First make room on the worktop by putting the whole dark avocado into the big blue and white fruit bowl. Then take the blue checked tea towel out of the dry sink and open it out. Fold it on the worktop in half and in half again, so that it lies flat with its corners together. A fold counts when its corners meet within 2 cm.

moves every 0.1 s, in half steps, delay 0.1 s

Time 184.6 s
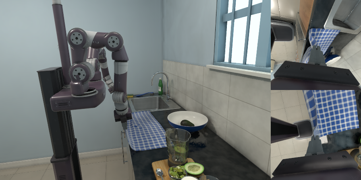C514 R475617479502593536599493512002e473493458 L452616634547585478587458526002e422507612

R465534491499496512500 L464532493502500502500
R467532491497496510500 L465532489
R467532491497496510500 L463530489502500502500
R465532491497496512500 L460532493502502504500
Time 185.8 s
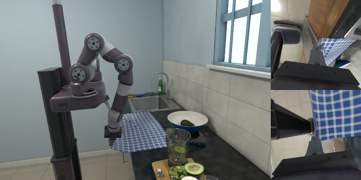C514 R452641475476592532596518520002e483519456 L427640631544587477589461525002e407526615

R474538494499496508500 L472538496
R478536494499496508500 L476534496
R484530495500498506500 L480528496
R488522497500498504500 L486522497
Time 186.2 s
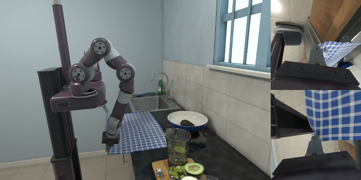C514 R447649475469590531594524523002e485530456 L421648630544587478589462525002e403534615

R490516497 L490516497
L494506498e501512492
hold
R500500498
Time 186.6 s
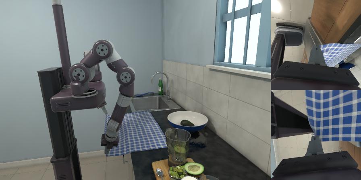C514 R445652475468590531594525524002e485534456 L420651630544587478589462525002e401538614

R500500498
hold
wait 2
R502500498 L502498500
hold
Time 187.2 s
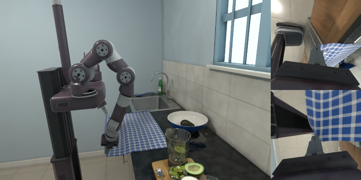C514 R445652475468590531594525524002e485534456 L420651630544587478589462525002e401538614

hold
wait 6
R502492498 L502492498
R506484500498502500500 L506486499
R508476501498504500500 L510478499500502502500
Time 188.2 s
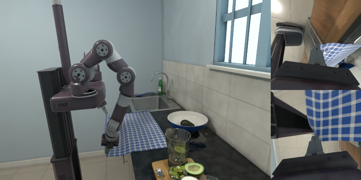C514 R446651475468590531594525524002e485533456 L420651630544587478589462525002e402538614

R512470501500504500500 L516470497
R518462501498504500500 L522460500
R522458500498506498500 L526456500
R524456500498506498500 L526456500
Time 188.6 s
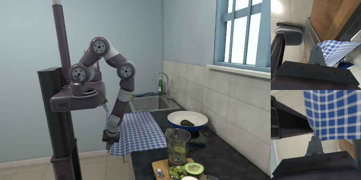C514 R449645475470590530595525520002e485526458 L424645630542588478590463524002e404531614

R524458502498506500500 L526458500
R524460504498506500500 L528460500498500502500
R526460504498506500500 L528460500
R530460504498506498500 L530460502500502502500
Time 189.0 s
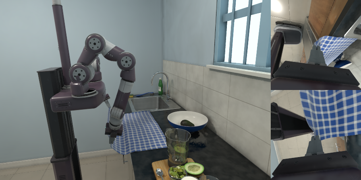C514 R454635476473592530596524515002e486515459 L430635631542588478590464525002e409522614

R530462502498506498500 L532460503
R530464502498508500500 L532460503500500502500
R530464502498508500500 L532462501
R530466502498506498500 L534464501500502502500
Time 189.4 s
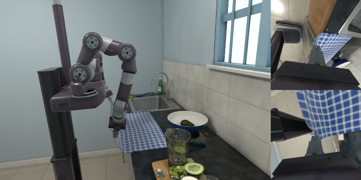C514 R461627477476593529597522510002e487505461 L437627632540589478591465524002e415514613

R532468505498506498500 L536466503
R534468505498508498500e515466509 L538466503500500502500
R536470503498508500500e517468507 L538468503500500502500
R540474503498508500500e511470507 L538470503500502502500
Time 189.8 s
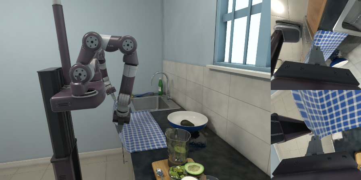C514 R468619479479594528598521504002e489496462 L445619633538590478591467523002e421507612

R538476503496508498500e507472507 L538470503500502502500
R538476503496508498500 L542472503500500502500
R536478503498510498500 L544476504500500502500
R538480503498510498500 L544478504
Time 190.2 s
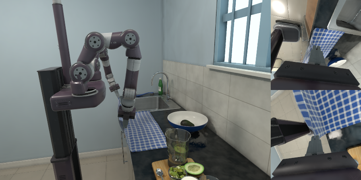C514 R477613480481594527598520498002e492490464 L454614634536591477592469523002e427503611

R542480505496510500500 L544478504500500502500
R542484505496510500500 L544480506
R544486506496512498500 L546484504500502502500e527500490
R544490506498512498500 L544488504
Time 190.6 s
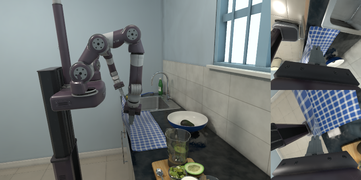C514 R486609481484595526598519490002e494485465 L464609636534591477593471523002e434500610

R544494504498510500500 L544494506502500500500
R544502504498510500500 L542502505502500500500
R544508504496510500500 L544506506502500502500
R546512504496510502500 L546512504502500502500
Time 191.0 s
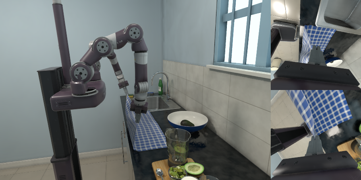C514 R496609483486596525596519481002e496484467 L474609637533592477594472521002e440502609

R546514504498510502500 L544514502
R546518502498512500500 L546518502502500500500
R544520502496512500500 L544520502
R544520504496510502500 L542518505504500500500
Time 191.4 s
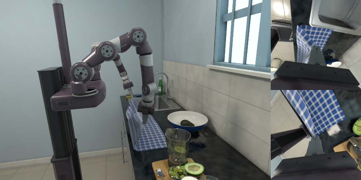C514 R507612484487596523594520473002e500489467 L485612638531592478594474521002e447507610

R542520505498510502500 L542518507504500502500
R542520505496512502500 L542520505502500502500
R542520505496512502500 L540520505502502502500
R540522505496512502500 L538520505502502504500
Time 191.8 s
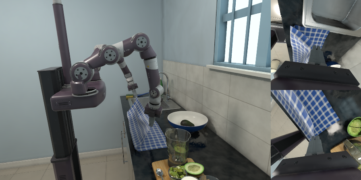C514 R517617486486597521591521465002e504495469 L495617640529593479595475520002e453514610

R538524503496512502500 L538522505504500504500
R532522503496510502500 L532522503504500502500
R526518502498508502500 L526518500502500502500
R518514501498506502500 L518512499
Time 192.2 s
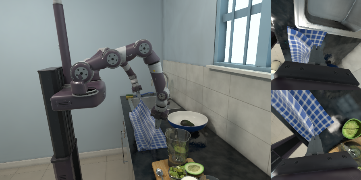C514 R525623487486597519588522457002e506503470 L504623641526594480596478519002e459522611

R510510499498506500500 L512508499502500500500
R504504498
R500500498
hold
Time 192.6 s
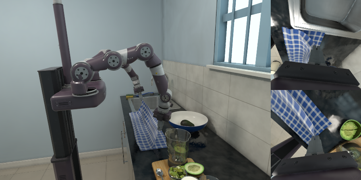C514 R529625488486597519586522453002e507506471 L507625642525595480596478519002e461525610

hold
hold
hold
R496498498
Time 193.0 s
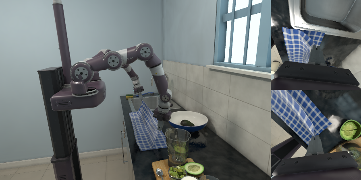C514 R529625488486597519586522453002e507506471 L507625642525595481596478519002e461525610

L496496498
hold
hold
hold
R498502498e500506498 L498500498e502510498
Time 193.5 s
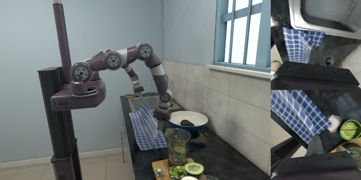C514 R528625488486597519586521453002e507506471 L507625642525595481596478519002e461525610

R498512498e500516498 L498512498e502520498
R496528498e500532500 L498528496e502534500
R498542498e502544500 L498540496e502546500
R498548498e504550500 L498546498e502550500
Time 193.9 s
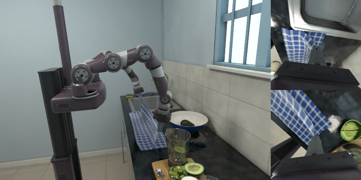C514 R528629488486597519586522453002e507510471 L507629642525595480596478519002e461529610

R498538498e502542498 L498538498e502542502
R498536496e500540498 L498538498e502542500
R498536496e500542498 L498534498e502542500
R498530498e498536500 L496526498e502536500
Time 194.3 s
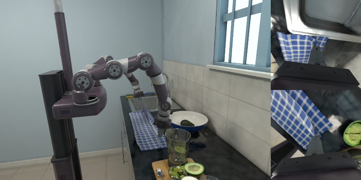C514 R528639488486597519586522453002e507519471 L507639642525595481596478519002e461539610

L498510498
hold
hold
L496500496
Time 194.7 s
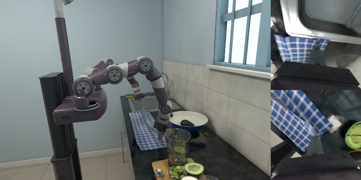C514 R529642488486597519586521453002e507523471 L507642642525595481596478519002e461543610

hold
hold
L498498498
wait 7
R502500498 L502498498500500502500
R506500497500502502500 L506496500
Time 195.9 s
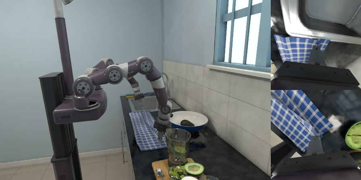C514 R529642488486597519586522453002e507524471 L507643642525595481596478519002e461543610

R508500497 L508496503
R510498497500502502500 L506498502
R508498495500502502500 L506498502
R508498497498502502500 L508496503500502502500
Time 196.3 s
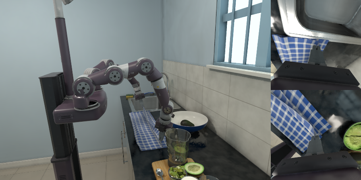C514 R531643487484597518585523452002e508525470 L508643643524595480596479519002e462545610

R508498497498502502500 L508498501
R508500499 L510498501
R508500497500502502500 L510496501
R508498497 L510496501
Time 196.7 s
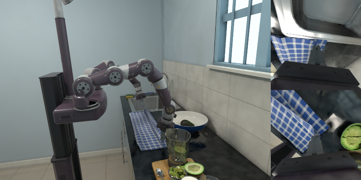C514 R533643487483597518584524451002e508527470 L511643644523595480596480518002e463547610

R508500499500502500500 L508498501
R508502499 L508498503502500502500
R508500499 L508500501
R508500499 L510500499
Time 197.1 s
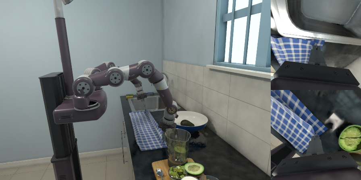C514 R535643487483597518583524450002e508528470 L513643644522595480597481518002e464550610

R508502499 L510502499500500500500
R506502499 L508502501
R506504500 L506502500
R506504500 L506502499500500502500
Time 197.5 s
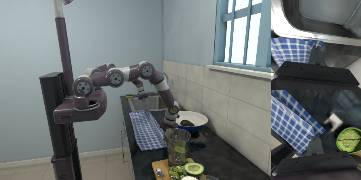C514 R537644487483597518583524450002e509530470 L516644645522595480597482518002e466553610

R504504498 L508502499
R506504499 L506504499
R506504499 L506504499
R504506498 L506502499
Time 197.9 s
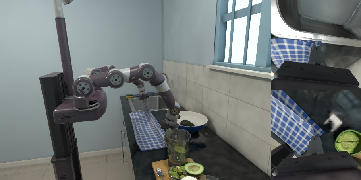C514 R539645488483597518583524450002e509532470 L518645645521596480597483518002e466558610

R504506498 L504502498
R504504498 L502502496500500502500
R502502498 L500502496
hold
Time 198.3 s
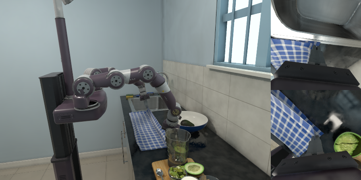C514 R540646488483597518583524450002e509535470 L519646645520596479597483518002e467562609

hold
hold
hold
hold
L496494496
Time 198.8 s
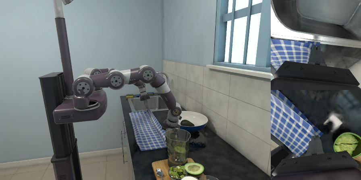C514 R541647488483597518583524450002e509535470 L520647645520596479597484518002e467563609

R498496498
hold
hold
hold
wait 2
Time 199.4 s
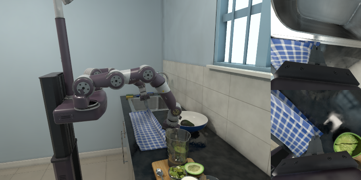C514 R541646488483597518583524450002e509535470 L519646645520596479597484518002e467562609

hold
R496492498 L496488496
R496482498 L494480496
R496472498500498498500 L491472493500500498500
R492466497 L487466493
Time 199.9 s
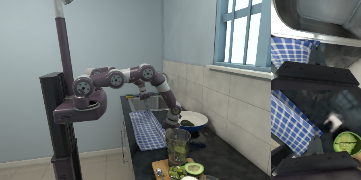C514 R540644488483597518583524450002e509533470 L519644645520596480597483518002e467559609

R488460497502498498500 L483456493500500496500
R484456499502498498500 L481452490
R482454497502498498500 L479450490500500498500
R482454495502496498500 L479452490500500498500
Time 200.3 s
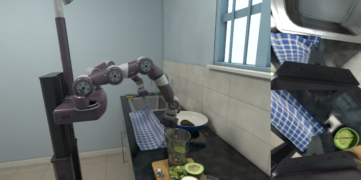C514 R538635488485597518585522452002e507524470 L516635644523595480596480518002e466545610

R482456495502496498500 L477454492500500496500
R478458496502494498500 L475454492498500496500e481460492
R470460496502492498500e494480500 L470456494e478464494
R464460495502492496500e480456496 L466458493498500498500
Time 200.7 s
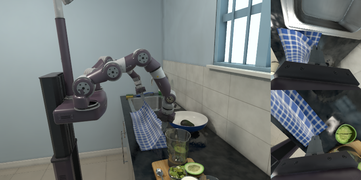C514 R534626488486597520587521456002e504513469 L511626643526595480596477519002e462533608

R460462493502492496500 L462460493498500498500
R458464493504492496500 L460462493498498498500
R458466493504492496500 L458464493498500498500
R457468490502492498500 L459468491498500498500
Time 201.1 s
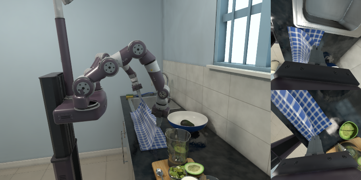C514 R525618487489597521590519461002e499503468 L503618642528594480595475520002e456523607

R457472490502492498500 L459472491498500498500
R456476492504492498500 L458474493498500498500
R456478492504492496500 L456476492498500498500
R454480492502492496500 L454478492
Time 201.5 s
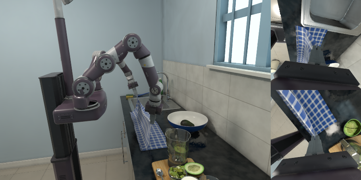C514 R516612485490597523593518467002e493494467 L494612640531593479594473520002e450515606

R452482492502492498500 L451478490498500498500
R451486490502492498500 L449480490
R451486490504492496500 L449482492498500500500
R449488490504492496500 L449486490498500500500
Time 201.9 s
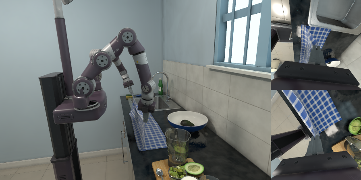C514 R506608484491597524595516473002e487488465 L483608639532592479594472521002e443509604

R451490492502492498500 L449492490498500498500
R451494492502492498500 L451494492
R451498492502492500500 L452498492498500500500
R451502490502494502500 L452502492498500500500
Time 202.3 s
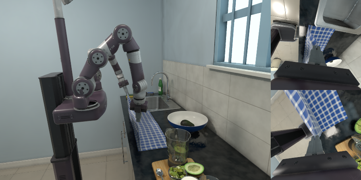C514 R495607482492596526597514479002e483484464 L472606637533592478593471521002e437506603

R449506490504494502500 L454506492
R449510488504494502500 L453508490500500498500
R451514488502494502500 L453510490
R451516490502496504500 L452514492
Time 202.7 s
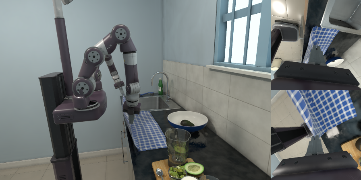C514 R484609481489596527597516484002e481485463 L462608636535591477593470522002e431505604

R456516492502496502500 L458516495500500500500
R466516493502496502500 L466514493
R476514494 L474510494500498500500
R482510495500498502500 L483508493
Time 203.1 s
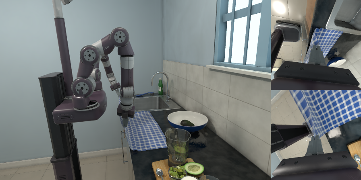C514 R476612480487595528598518487002e480488462 L454612635535591477593470522002e427506604

R490504495500498500500 L491504493
hold
L498498498
hold
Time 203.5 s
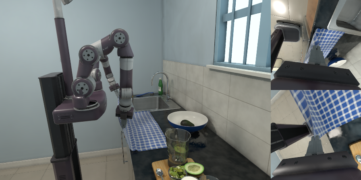C514 R474613479486595528598518488002e479489462 L452613634535591477593470523002e425507605

hold
hold
L500498498
L500498500
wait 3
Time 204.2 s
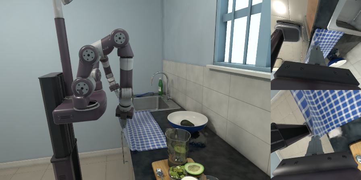C514 R475613479486595528598518488002e479489462 L452613635535591477593470523002e425507605

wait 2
R504500498 L506500499
R512502499 L514502499
R520504502500502500500 L522502502
R526506502498504500500 L528504504
R534508505498504500500 L536506505e520516500
